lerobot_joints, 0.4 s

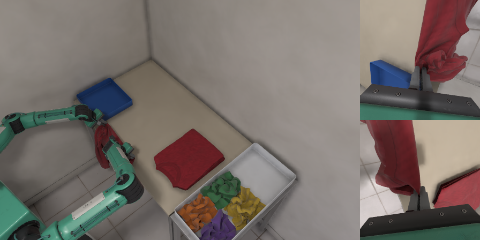R joints 102 20 -122 93 -111 61 5, 690 -95 82, 46 -10 -88, 86 -18 47, 3. L joints 67 36 -70 85 56 -71 -55, 754 208 82, 46 -10 -88, -86 18 -47, 4. Torso joints 630. Base. Camera 170 -851 1543, 48 38 -79, 62 -79 0
{"right_j1.pos": 101.6, "right_j2.pos": 20.0, "right_j3.pos": -121.9, "right_j4.pos": 93.0, "right_j5.pos": -111.3, "right_j6.pos": 60.5, "right_j7.pos": 4.8, "right_grip.pos": 2, "left_j1.pos": 67.1, "left_j2.pos": 36.5, "left_j3.pos": -69.9, "left_j4.pos": 84.9, "left_j5.pos": 55.8, "left_j6.pos": -70.5, "left_j7.pos": -55.5, "left_grip.pos": 3, "t1.pos": 630.4, "forward.pos": 0.0, "left.pos": 0.0, "turn_left.pos": 0.0}

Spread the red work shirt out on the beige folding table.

{"right_j1.pos": 101.5, "right_j2.pos": 20.0, "right_j3.pos": -121.9, "right_j4.pos": 92.7, "right_j5.pos": -111.3, "right_j6.pos": 60.5, "right_j7.pos": 4.8, "right_grip.pos": 0, "left_j1.pos": 67.1, "left_j2.pos": 36.4, "left_j3.pos": -69.9, "left_j4.pos": 84.7, "left_j5.pos": 55.7, "left_j6.pos": -70.4, "left_j7.pos": -55.5, "left_grip.pos": 0, "t1.pos": 630.5, "forward.pos": 42.6, "left.pos": -8.1, "turn_left.pos": 0.0}
